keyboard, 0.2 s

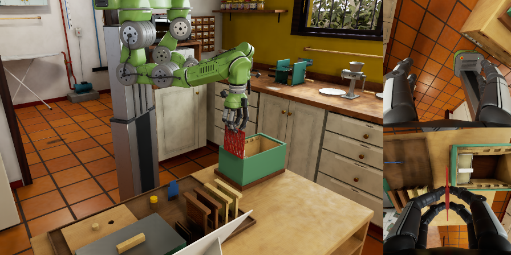R 166 445 1079, -1 100 0, 82 0 57, 2, tips 18 -8 146, 18 9 146, -18 9 146, -18 -9 146. L 289 469 1631, 0 100 0, -40 0 -92, 126, tips 18 74 147, 18 -74 147, -18 -74 147, -18 74 147. Base. Camera 725, -1 38 93, 100 1 0

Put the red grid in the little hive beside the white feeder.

R> d17 f1 w25 x2
